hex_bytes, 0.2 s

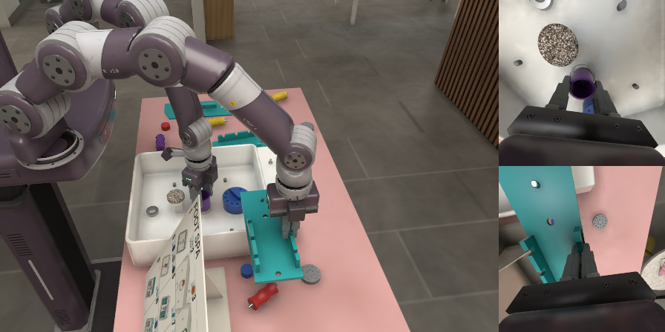R 85 665 556, 0 100 1, 99 0 14, 8. L -128 794 781, 0 100 1, 47 0 89, 43. Base. Camera 1637, 0 66 75, 100 0 0

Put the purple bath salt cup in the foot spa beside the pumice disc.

800800800800800800FF17FC811817800800800966800800800
